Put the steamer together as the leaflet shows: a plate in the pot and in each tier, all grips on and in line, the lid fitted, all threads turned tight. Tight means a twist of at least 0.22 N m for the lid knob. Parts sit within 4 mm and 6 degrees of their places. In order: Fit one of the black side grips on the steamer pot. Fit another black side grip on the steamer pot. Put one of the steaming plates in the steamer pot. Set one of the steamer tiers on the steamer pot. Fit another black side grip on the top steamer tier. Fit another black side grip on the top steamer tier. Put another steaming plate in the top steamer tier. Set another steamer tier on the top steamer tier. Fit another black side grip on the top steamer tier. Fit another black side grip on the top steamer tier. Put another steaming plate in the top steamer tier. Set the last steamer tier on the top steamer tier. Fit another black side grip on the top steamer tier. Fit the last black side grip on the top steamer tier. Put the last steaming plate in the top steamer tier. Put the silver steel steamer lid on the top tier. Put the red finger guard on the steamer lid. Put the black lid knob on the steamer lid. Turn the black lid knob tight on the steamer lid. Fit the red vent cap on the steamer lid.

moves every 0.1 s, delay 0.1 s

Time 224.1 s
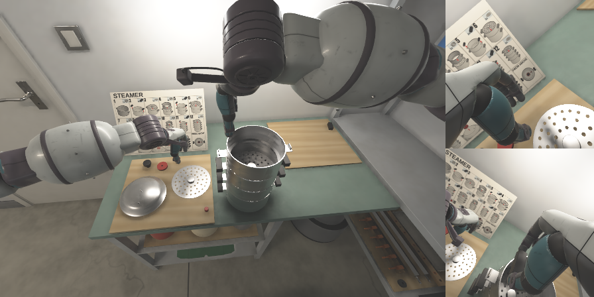C547 R502583347502600501491500600029t522524653i522590655m509556579e618546327 L453645379500600500488500401047t521476654i533408655m509408654e359575283 E492547

R499533500e505519496
R499516500
hold
hold
hold
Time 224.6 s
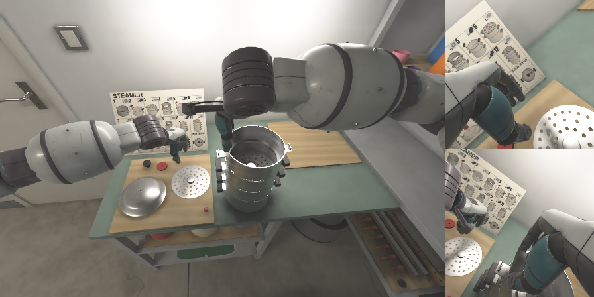C547 R502592346501600500490500599029t522524653i522590655m509556579e619551326 L453645379500600500488500401047t521476654i533408655m509408654e359575283 E492547

R492503498500500501500
R485506496
R485513496
R491517498
R496516499
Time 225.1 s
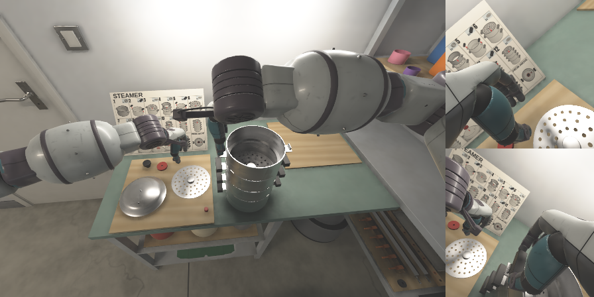C547 R497596345500600500490500599029t522524653i522590655m509556579e614555328 L453645379500600500488500401047t521476654i533408655m509408654e359575283 E492547

R500511499
R501508500
R500507500
R500504500
R500502500t501524495e500497500
